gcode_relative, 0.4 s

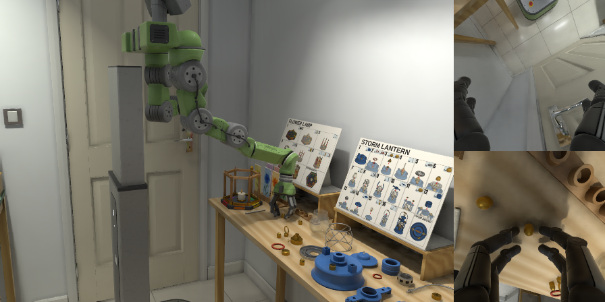R 521 -196 820, -14 -10 -98, 58 -81 0, 30, tips 18 -23 147, 18 23 146, -18 23 147, -18 -23 146. L 399 524 1095, 0 0 -100, -85 53 0, 126, tips 18 96 131, 18 -96 133, -18 -97 133, -18 96 132. Base. Camera -366 -1543 1431, 41 89 -20, 91 -41 2

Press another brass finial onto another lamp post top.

T1 G91 G1 X-0.3 Y0.1 Z0.1 A0.0 B0.0 C0.0 S21.8
T1 M100 (thumb) 0.0 5.0 0.0
T1 M100 (index) 0.0 -5.2 -0.6
T1 M100 (middle) 0.0 -5.1 0.2
T1 M100 (ring) 0.0 5.0 -0.1
T2 G91 G1 X0.0 Y0.0 Z0.0 A0.0 B0.0 C0.0 S125.9
